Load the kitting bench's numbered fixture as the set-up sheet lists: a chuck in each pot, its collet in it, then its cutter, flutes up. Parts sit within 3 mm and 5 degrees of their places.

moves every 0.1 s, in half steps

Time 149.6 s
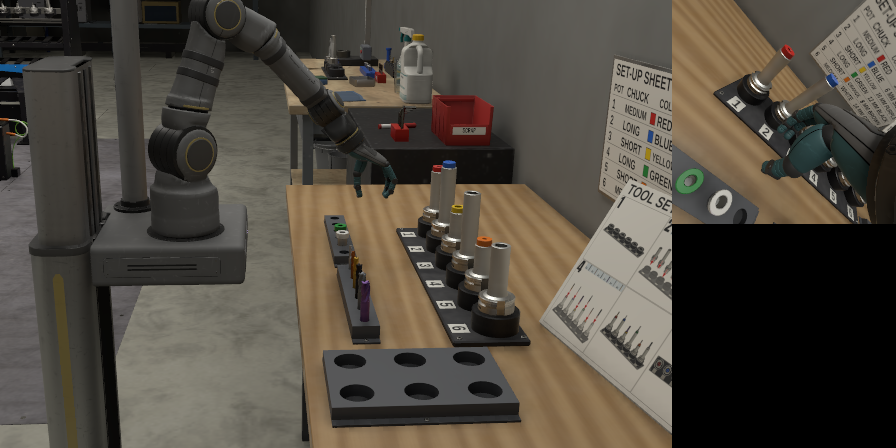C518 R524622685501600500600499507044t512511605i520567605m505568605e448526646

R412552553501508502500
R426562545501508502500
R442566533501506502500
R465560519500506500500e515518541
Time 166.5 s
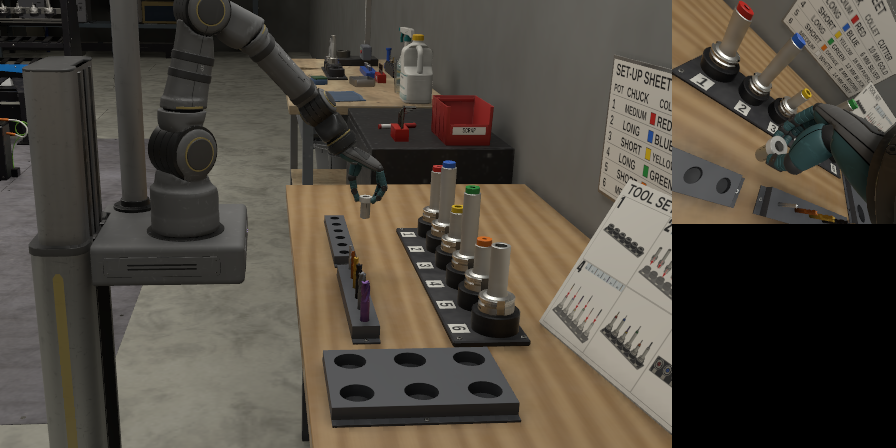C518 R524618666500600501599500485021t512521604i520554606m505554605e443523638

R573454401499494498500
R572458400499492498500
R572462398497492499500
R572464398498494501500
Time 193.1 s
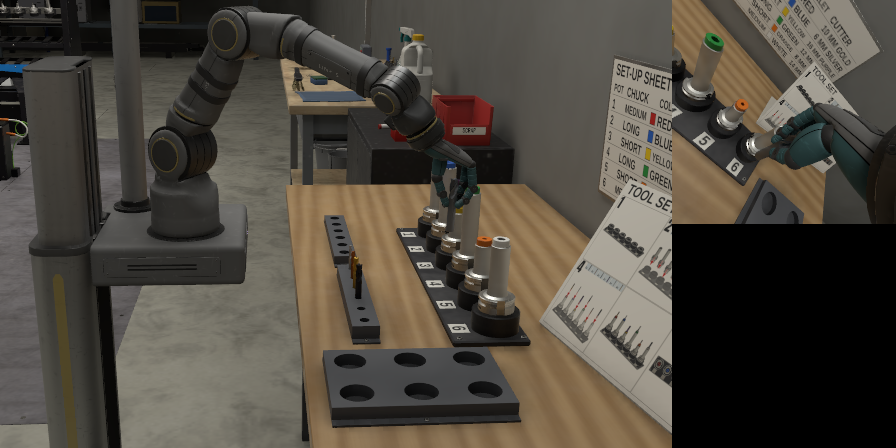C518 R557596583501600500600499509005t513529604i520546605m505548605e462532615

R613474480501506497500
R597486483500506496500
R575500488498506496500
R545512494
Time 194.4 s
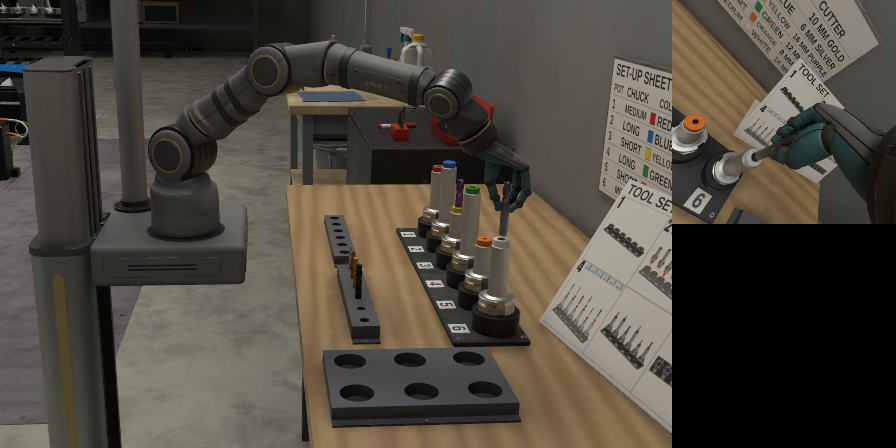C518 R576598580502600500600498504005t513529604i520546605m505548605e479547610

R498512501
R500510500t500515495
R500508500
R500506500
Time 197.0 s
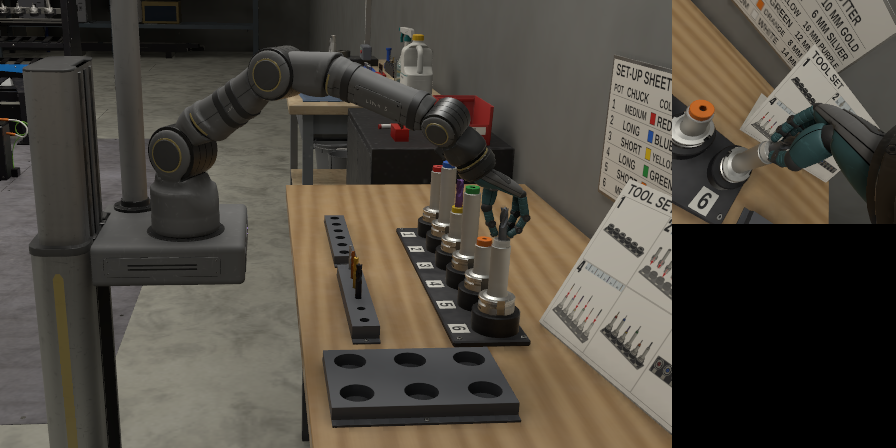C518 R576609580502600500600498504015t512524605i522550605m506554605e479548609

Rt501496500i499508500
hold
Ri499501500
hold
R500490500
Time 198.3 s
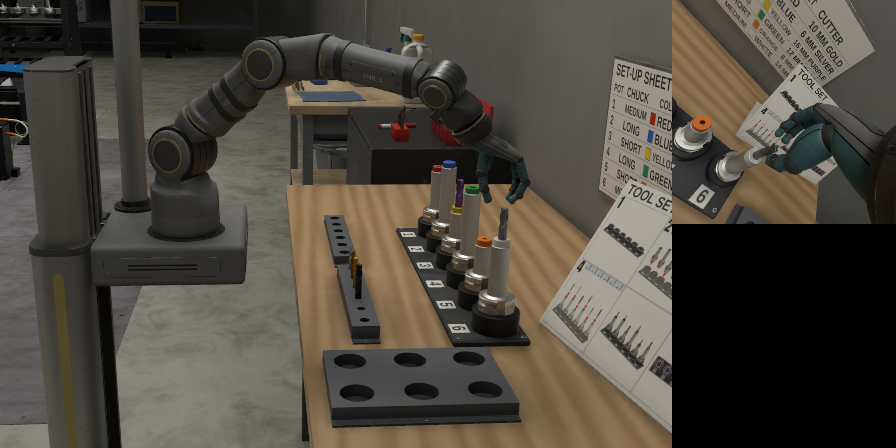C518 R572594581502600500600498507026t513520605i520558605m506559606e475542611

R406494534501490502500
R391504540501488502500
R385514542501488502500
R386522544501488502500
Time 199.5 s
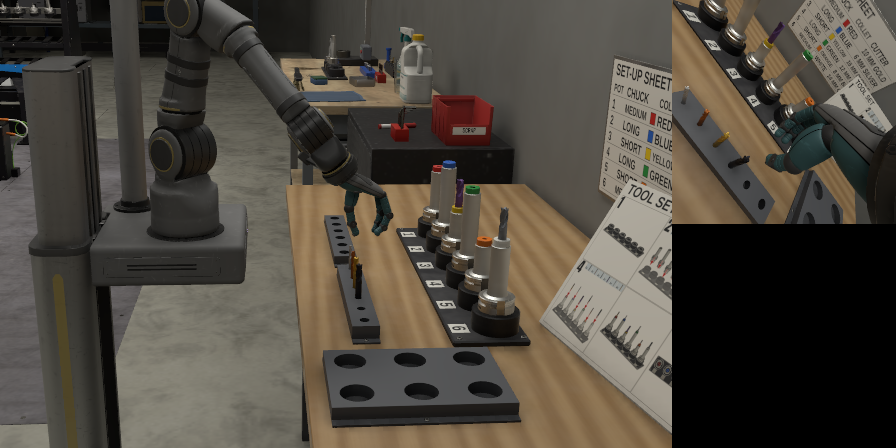C518 R518618601501600500596499528026t513520605i520558605m506559606e442523625

R486570504
R494544502499496503500
hold
hold
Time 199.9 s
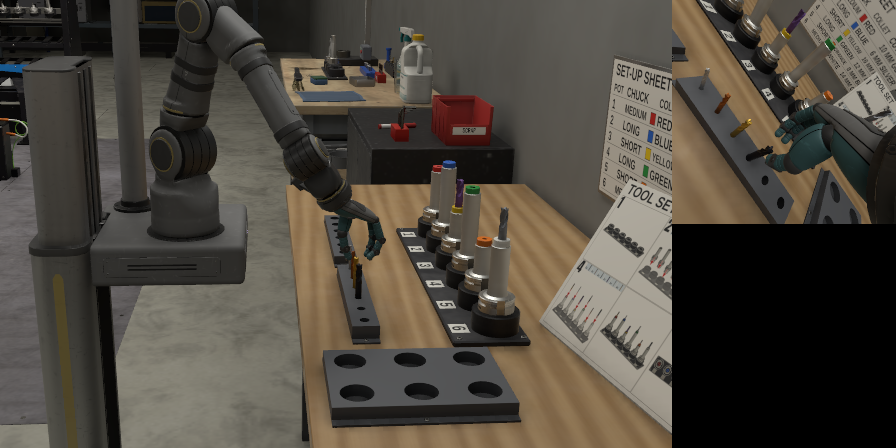C518 R516628602500600500595500532026t513520605i520558605m506559606e447525621

R502500499
hold
R502502499
R502516499
R502534499
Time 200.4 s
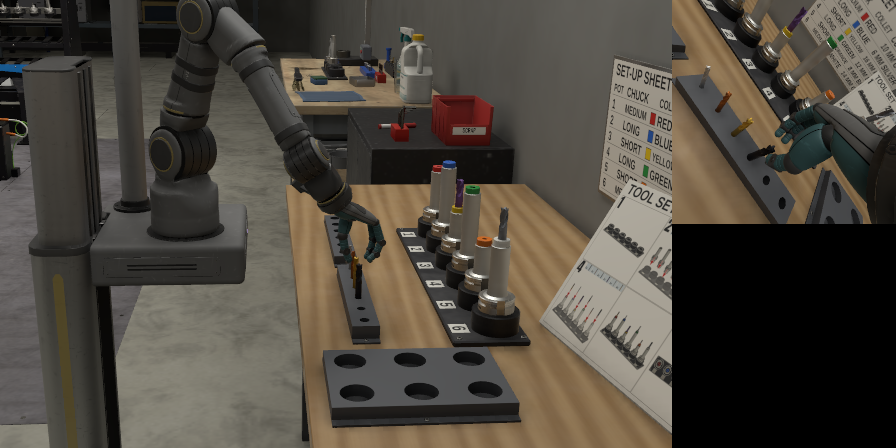C518 R516630602500600500595500532026t513520605i520558605m506559606e448525620

R500548500
R500554500
R502552499
R502544499
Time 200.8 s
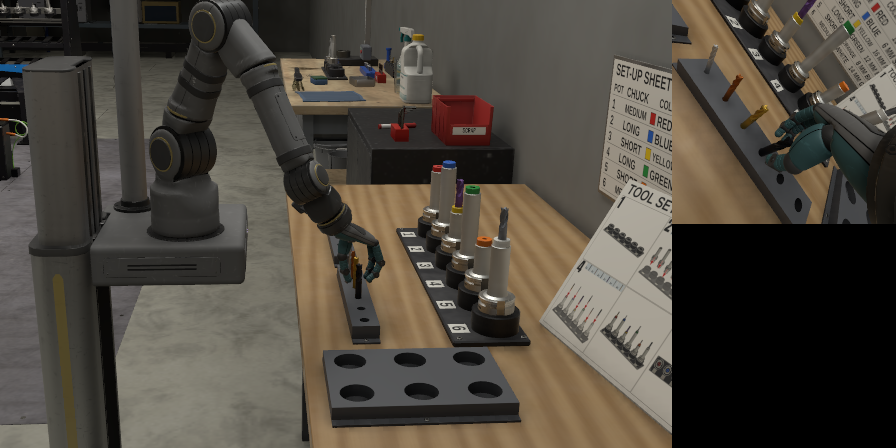C518 R516640602500600500595500532026t513520605i520558605m506559606e454528615

R502526499
R500510500
hold
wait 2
Rt500505500i500495500m500494500
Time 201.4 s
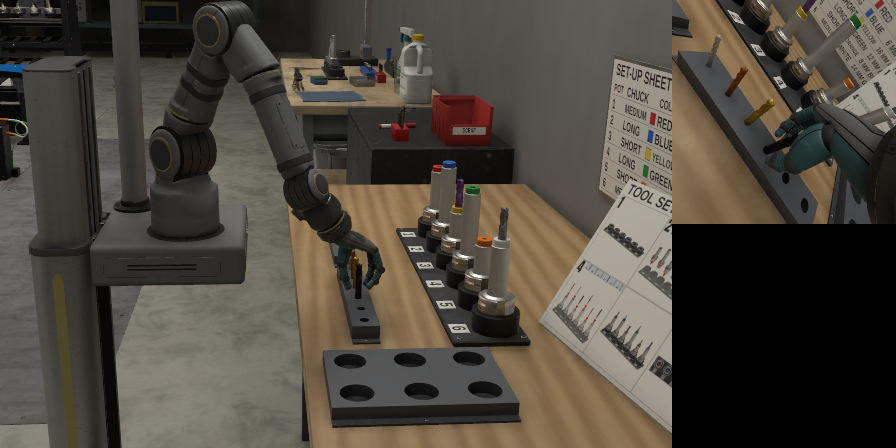C518 R516642602500600500595500532026t513520605i520558605m506559606e456530613

hold
Rt500505500i500494500m500494500
Rt500504500i500494500m500494500
Rt500504500i500494500m500494500
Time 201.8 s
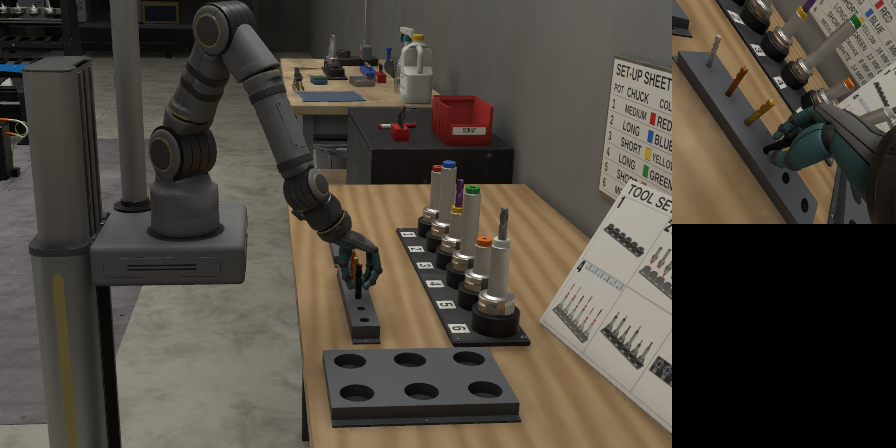C518 R516642602500600500595500532013t513526605i520552606m506552606e456530613

Rt500504500i500494500m500494500
Rt500505500i500494500m500494500
Rt500501500i500494500m500498500
Rt500504498i499497498m499497498
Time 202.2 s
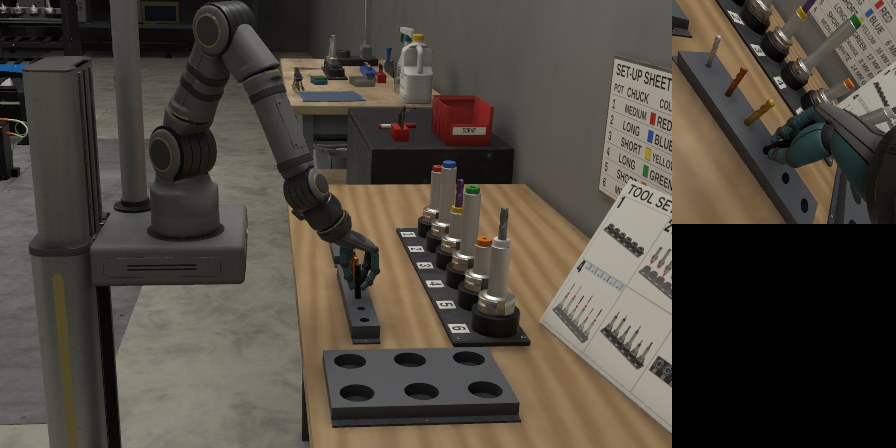C518 R516642602500600500595500532006t513528605i521546606m506547607e456530613

Rt501510497i498496498m499495497
Rt501513495i498496497m499494496
Rt501510497i499496498m500496498
hold
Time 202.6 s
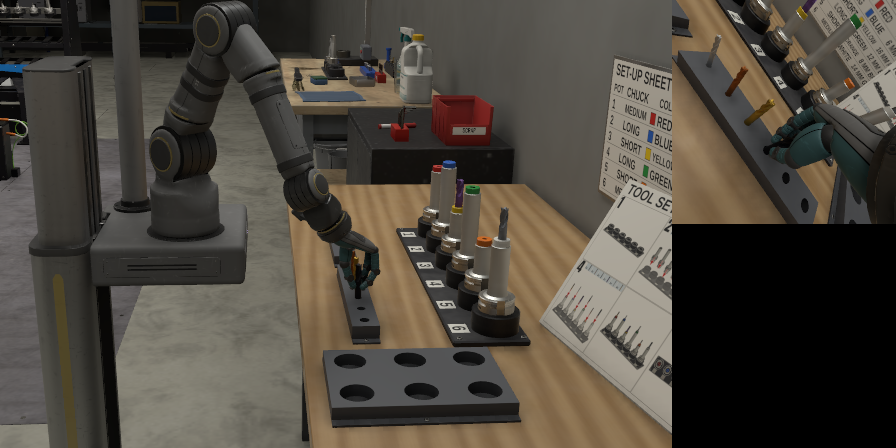C518 R516642602500600500595500532004t513530604i520546605m505546605e456530613

Rm500495498
hold
hold
R500484500
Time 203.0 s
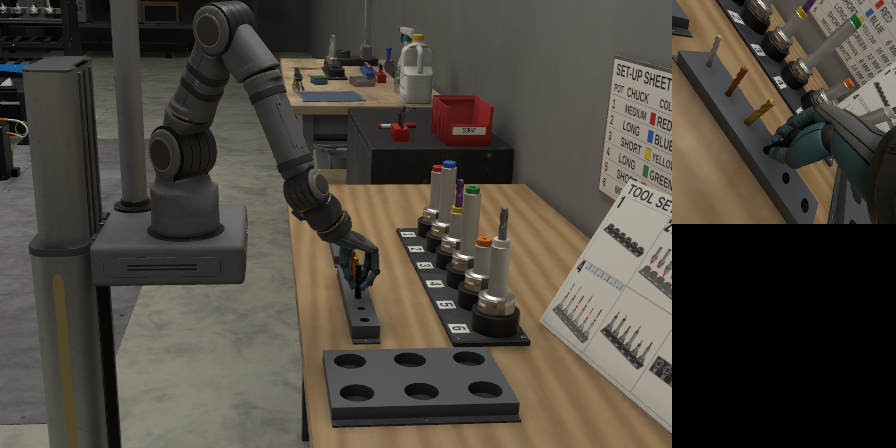C518 R516642602500600500595500532004t513530604i521546605m505546606e456530613

R500466500
R500448500
R503438501500502500500
R508422503t500509497i498495498m500494497
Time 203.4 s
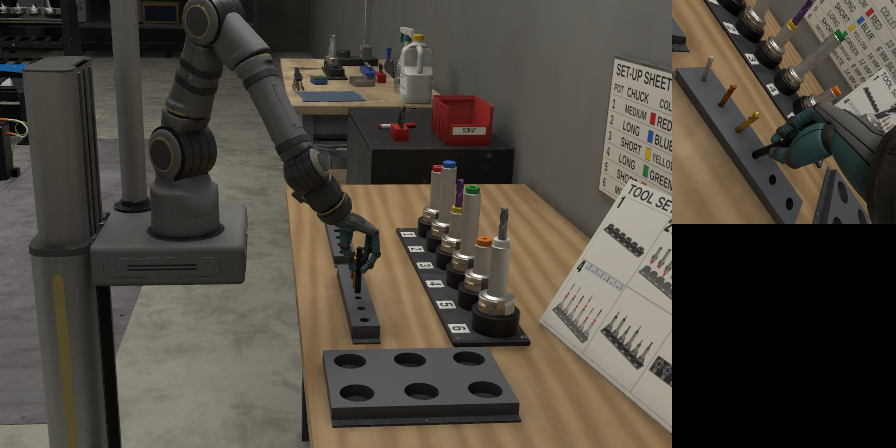C518 R516632602500600500595500531004t513530604i521546605m505546606e451526618

R514408507501504497500t500511497i498494498
R525398513501504497500t500512496m500493497
R538394518502506499500
R555396527502506499500i498493497
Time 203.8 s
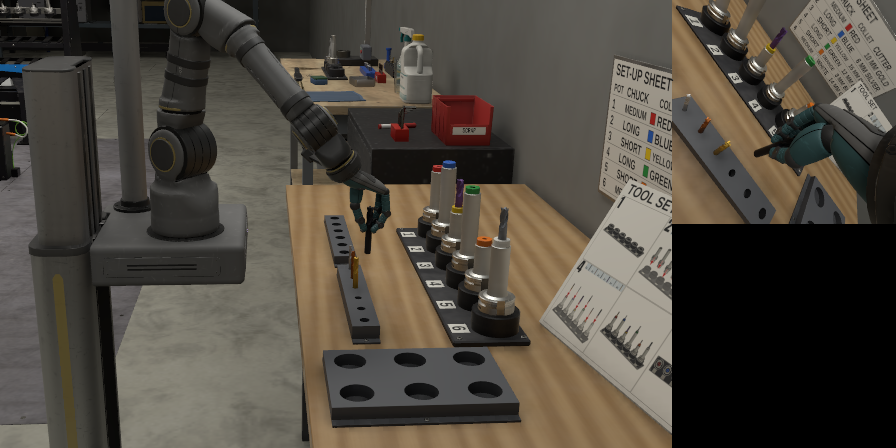C518 R522613605501600500596499528004t513530604i520546605m506546606e441523626

R567400535502506499500m499493496
R576410541501506497500
R582420543
R589430547501504497500
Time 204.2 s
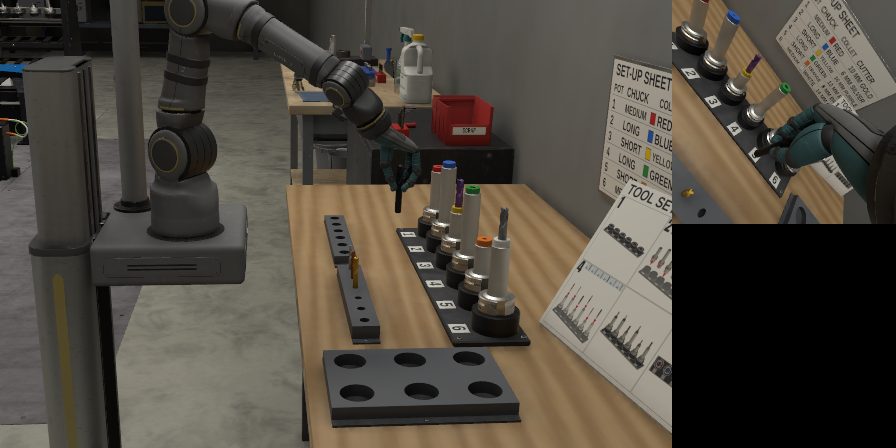C518 R536596613502600500597498526004t513530604i520546605m506546606e441523628

R595438551501506497500
R601448553501506497500
R602456555501506497500
R602468555501506497500
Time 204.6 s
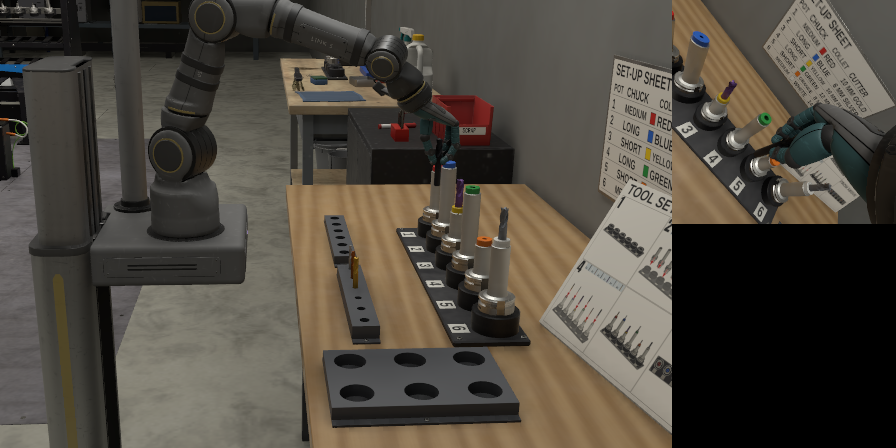C518 R555586623503600501598497522004t513530604i520546605m506546605e451525626

R601478553501506497500
R585492546501504497500
R565502535501504497500
R539512520
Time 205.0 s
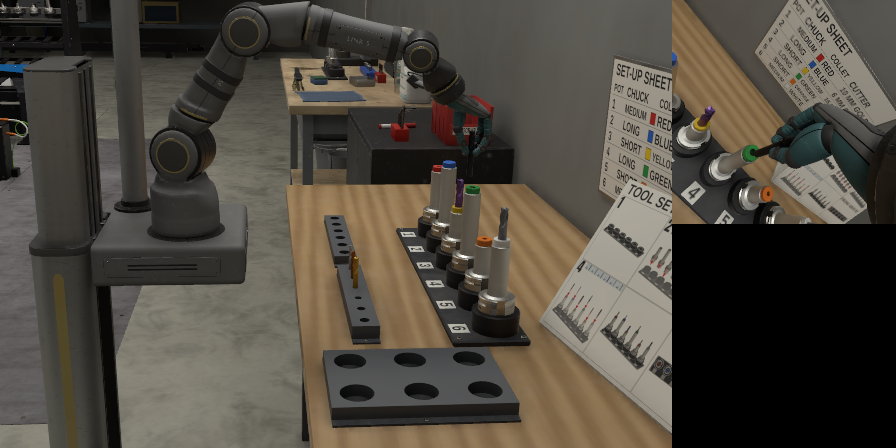C518 R570585631504600501598496519004t513530604i520546605m506546605e464531626

R518516507501504497500
R506512499
R500506500i499494498
R500502500
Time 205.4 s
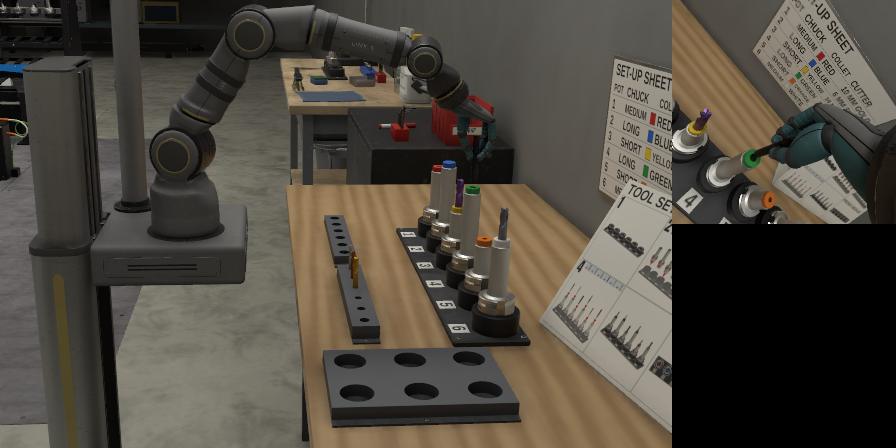C518 R572587632504600501598495518004t513530604i520546605m506546606e467532627

hold
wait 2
R499498498
R498498496
hold
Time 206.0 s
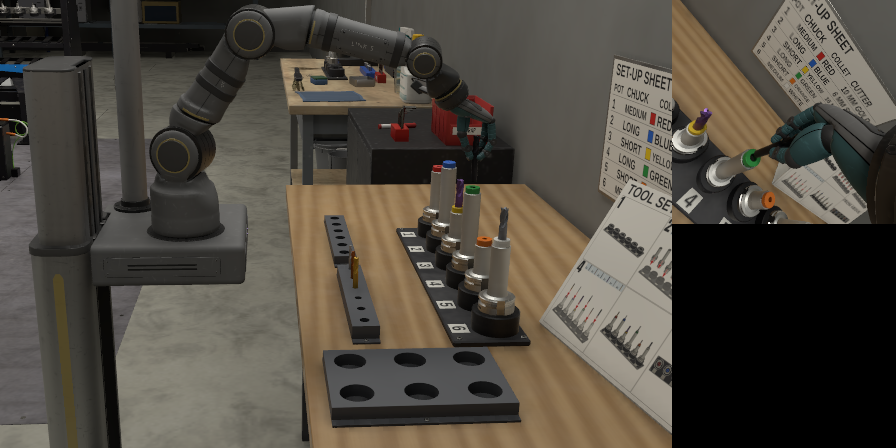C518 R571587632505600501598495518004t513530604i520546605m506546606e466532627

hold
hold
R499506498
R500512496
R500514496
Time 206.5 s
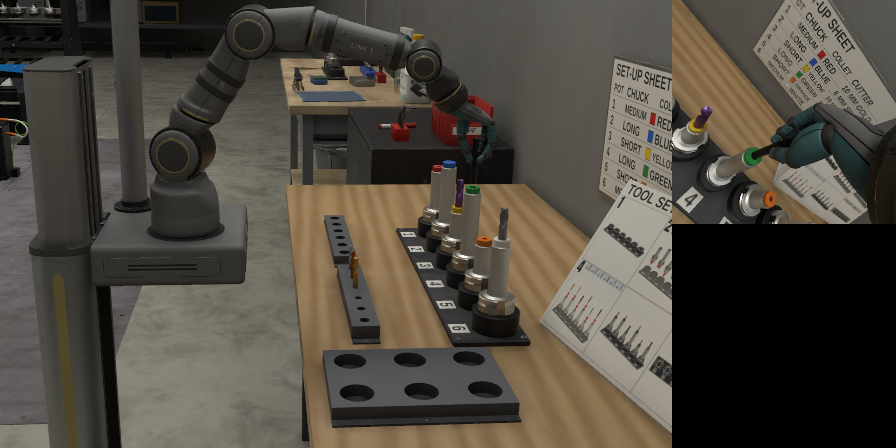C518 R571589631505600501598495518004t513530604i520546605m506546606e467532626

R500512496
R499510498
R500510500
hold
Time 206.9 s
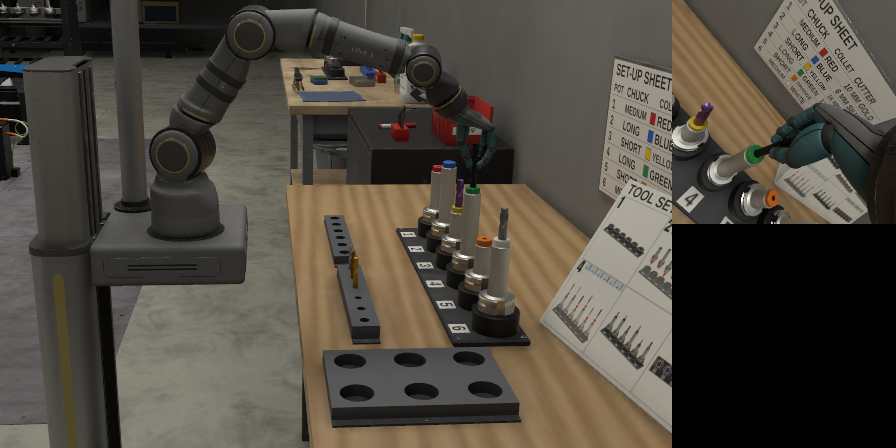C518 R571591631505600501598495518004t513530604i520546605m506546605e467532626

hold
R499498498
hold
hold
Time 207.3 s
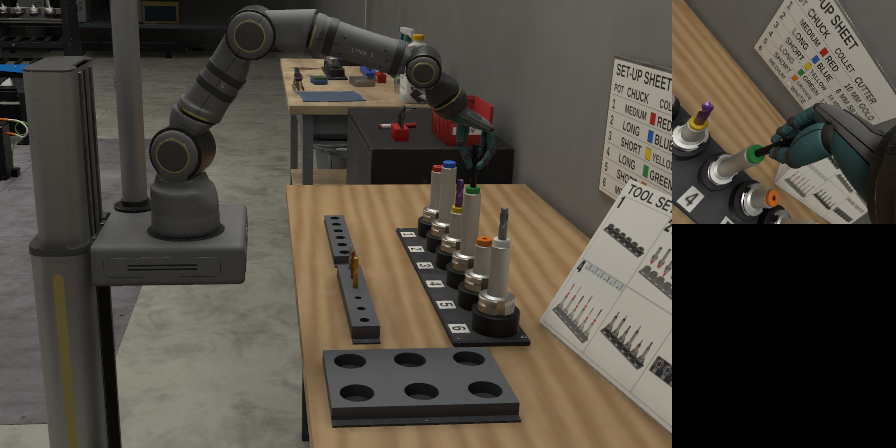C518 R571591631504600501598495518004t513530604i520546605m506546605e467532626

R501508502
R501518502
R501526502
R501528502
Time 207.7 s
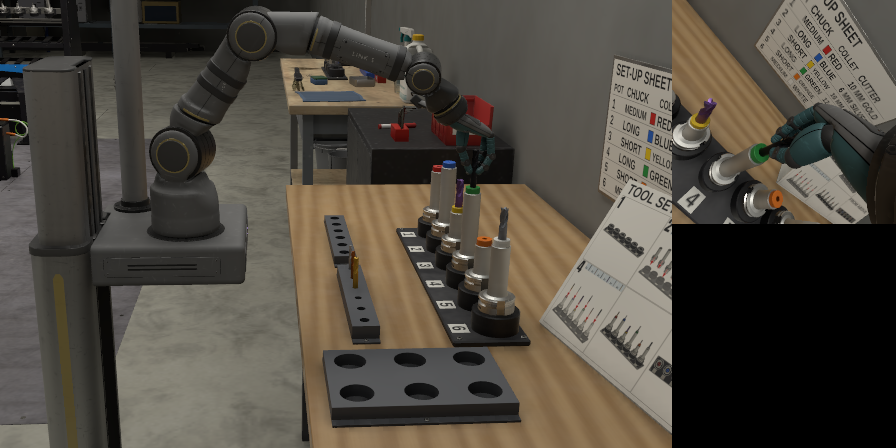C518 R571595631504600501598495518004t513530604i520546605m506546605e467533626

R500530500
R500526500
R500516500
R500506500
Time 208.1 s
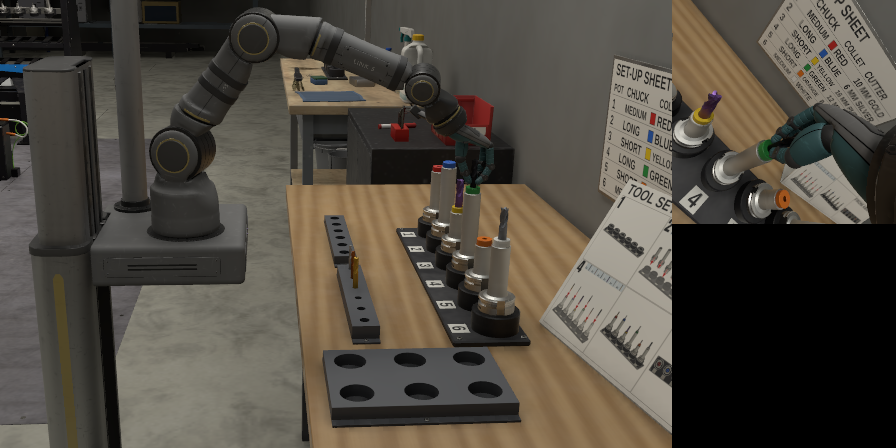C518 R571599631504600501598495518004t513530604i521546605m506546605e468533626

hold
hold
Rt501509497i499496498m499495497
Rt500503499i500499499m500498499
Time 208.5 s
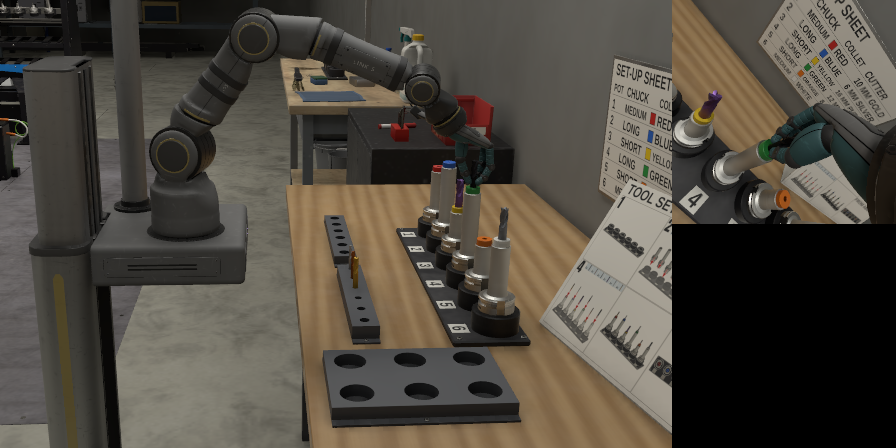C518 R571600631504600501598495518004t513530604i521546605m505546605e469533626

Rt500499500i500501500m500501500
Rt500499500i500501500m500501500
Rt500498500i500502500m500502500
Rt500498500i500502500m500502500
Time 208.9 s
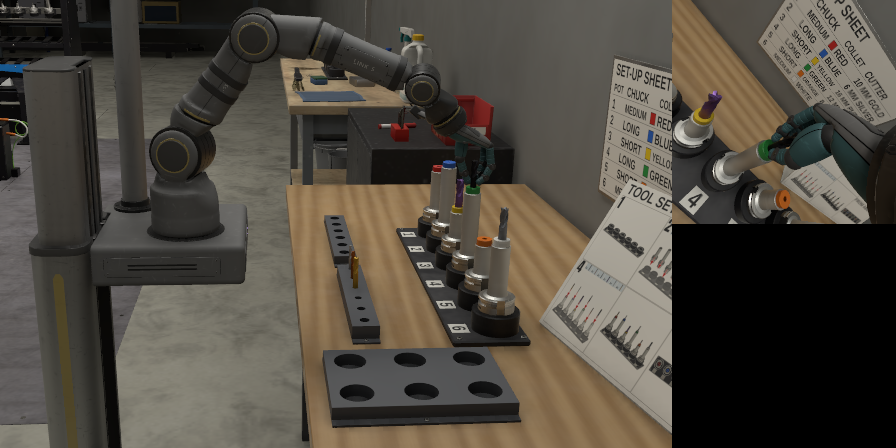C518 R571599631505600501598495518008t513528604i521549605m506549606e469533626

Rt500494500i500507500m500507500
Rt500493500i499509500m500509500
Rt500495500
hold
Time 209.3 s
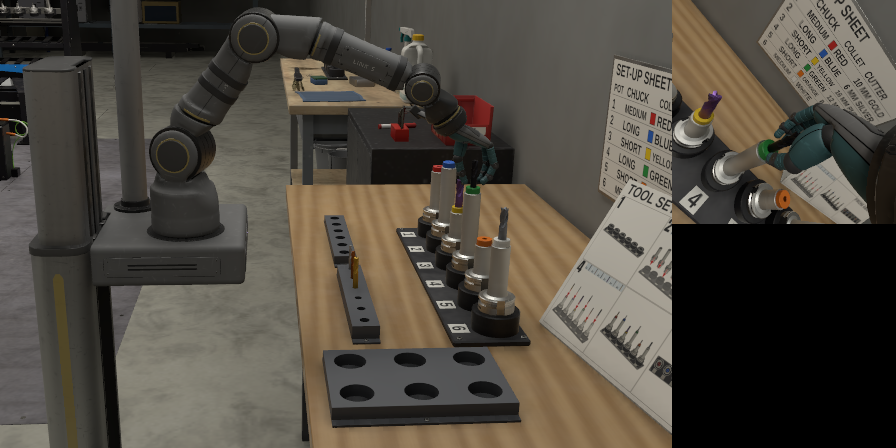C518 R571599631505600501598495518023t513522604i520557605m506557606e468533626

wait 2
R500498500
R500482500
R499464498
R499444498
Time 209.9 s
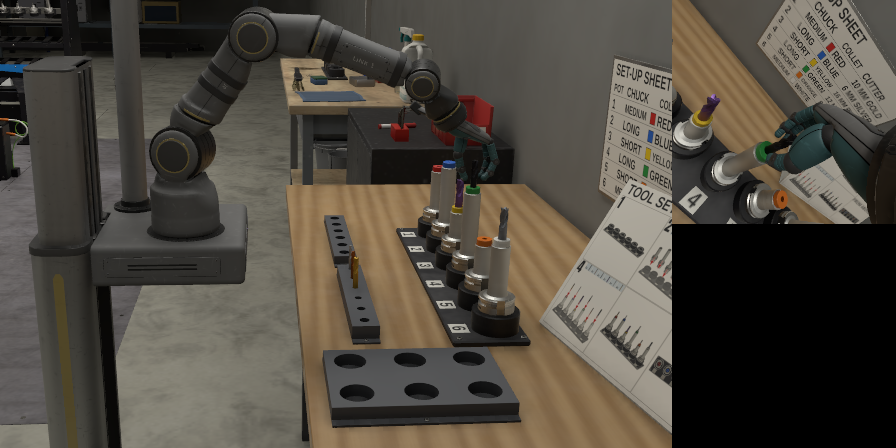C518 R571596631505600501598495518024t513521604i520558605m506558606e468533626

R499436498
R497444497500496500500
R490462496498494501500
R469478487498492501500
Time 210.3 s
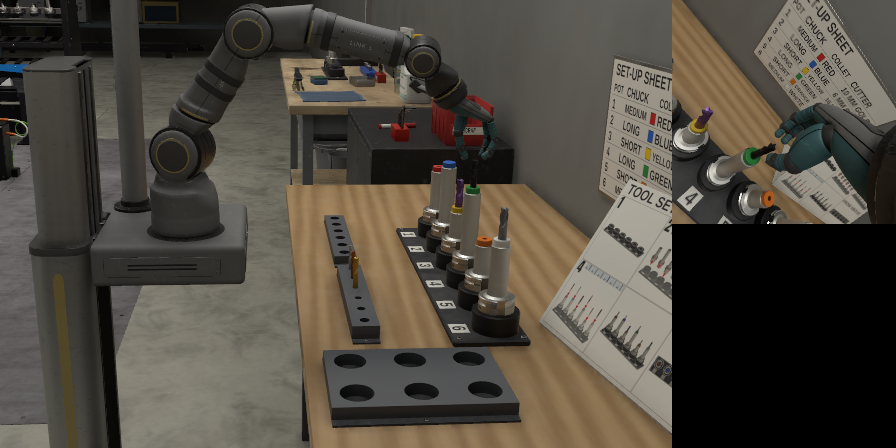C518 R570586631505600501598495520024t513521604i520558605m506558606e466532626

R443490483501490502500
R417506473501488502500
R399520467499486503500
R391532464499486503500
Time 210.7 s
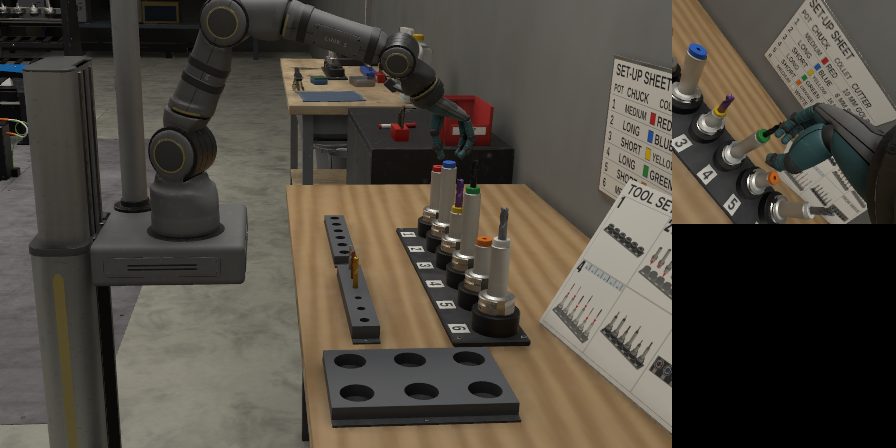C518 R556587627504600501596496527024t513521604i520558605m506558606e454526626

R390542466499486503500
R393552468500486504500
R397560468500486504500
R404570469500486504500
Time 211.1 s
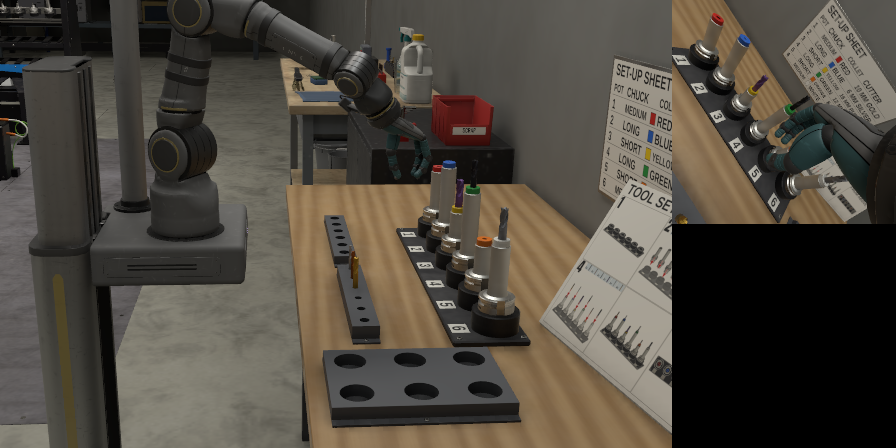C518 R536596620503600500593497536024t513521604i520558605m506558606e441523629

R411580470499486503500
R419590474499486503500
R431596477499486503500
R447600483500486504500
